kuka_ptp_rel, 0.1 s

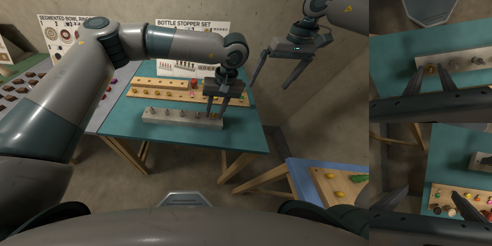R joints 111 57 -97 105 -77 97 -125, 567 -356 149, 0 1 -100, 13 99 1, 128. L joints 98 0 -91 99 -82 88 -89, 479 -132 60, 0 1 -100, 13 99 1, 42. Torso joints 580. Base. Camera 129 -3 470, 59 0 -80, 0 -100 0

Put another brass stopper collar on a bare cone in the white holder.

L: PTP_REL {A1 0.30, A2 0.02, A3 0.27, A4 -0.08, A5 0.34, A6 0.23, A7 -0.07}
